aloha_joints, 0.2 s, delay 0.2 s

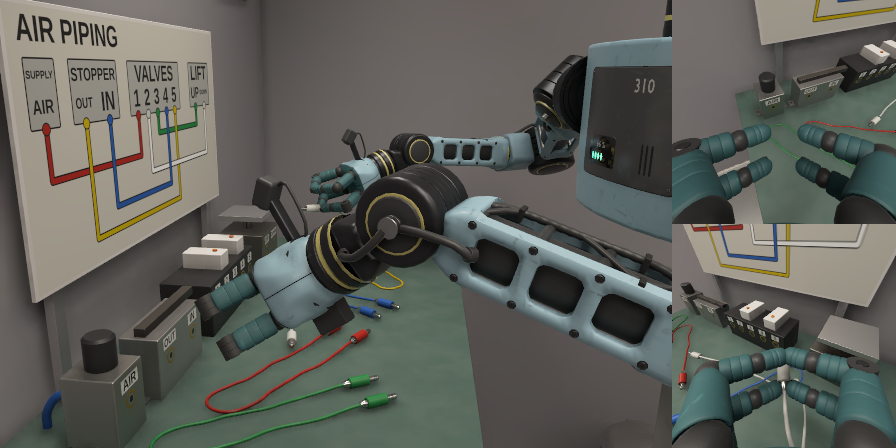R joints -43 55 34 128 66 -26 85, 486 -358 149, 89 27 -38, 29 -96 0, 0, tips 19 -4 109, 19 6 110, -19 10 111, -19 -9 110. L joints 37 50 -35 106 64 -51 88, 599 170 152, 65 -50 -58, -61 -79 1, 22, tips 19 19 109, 19 -19 109, -19 -19 109, -19 19 109. Torso joints 706. Base. Camera 561 695 380, -11 -96 -25, -99 11 0
[0.644, 0.875, -0.610, 1.854, 1.111, -0.894, 1.539, 0.20, 0.019, 0.019, 0.109, 0.019, -0.019, 0.109, -0.019, -0.019, 0.109, -0.019, 0.019, 0.109, -0.758, 0.957, 0.597, 2.239, 1.153, -0.460, 1.491, 0.00, 0.019, -0.004, 0.109, 0.019, 0.006, 0.110, -0.019, 0.010, 0.111, -0.019, -0.009, 0.110, 0.706, 0.000, 0.000, 0.000]

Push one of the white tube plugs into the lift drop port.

[0.646, 0.872, -0.611, 1.851, 1.110, -0.895, 1.539, 0.20, 0.019, 0.019, 0.109, 0.019, -0.019, 0.109, -0.019, -0.019, 0.109, -0.019, 0.020, 0.109, -0.665, 0.463, 0.572, 2.299, 0.513, -0.655, 1.770, 0.00, 0.019, 0.005, 0.102, 0.019, -0.008, 0.098, -0.019, -0.004, 0.099, -0.019, 0.005, 0.098, 0.706, 0.000, 0.000, 0.000]
